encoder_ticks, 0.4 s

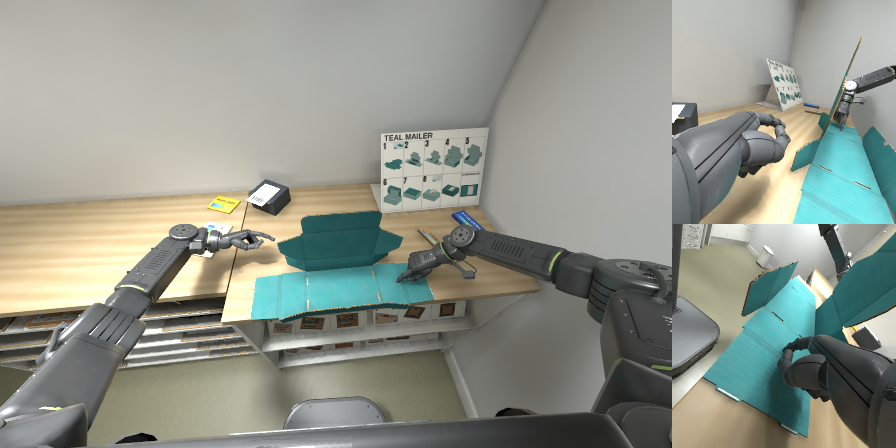R joints 60 55 -95 76 127 -49 -93, 466 -269 867, 0 3 -100, 3 100 3, 0, tips 28 65 79, 24 92 102, 4 33 54, -9 32 49, -18 31 46. L joints 39 36 -40 51 125 -77 -44, 526 203 955, -41 -71 -57, -76 61 -22, 0, tips 27 -66 80, 24 -92 102, 5 -34 54, -8 -31 49, -18 -32 45. Torso joints 842. Base. Head -3 48. Camera 130 -3 1511, 67 -4 -74, -5 -100 0
2736,2677,966,2909,3496,1485,986,0,28,65,79,24,92,102,4,33,54,-9,32,49,-18,31,46,2494,2458,1595,2623,3466,1177,1549,0,27,-66,80,24,-92,102,5,-34,54,-8,-31,49,-18,-32,45,842,0,0,2048,2014,2594

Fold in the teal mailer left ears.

2738,2671,953,2908,3474,1499,1002,0,28,66,79,21,79,106,4,33,54,-9,32,49,-18,31,46,2540,2455,1532,2615,3425,1202,1398,0,27,-65,80,24,-92,102,5,-34,54,-9,-31,50,-18,-32,45,842,0,0,2048,2012,2594
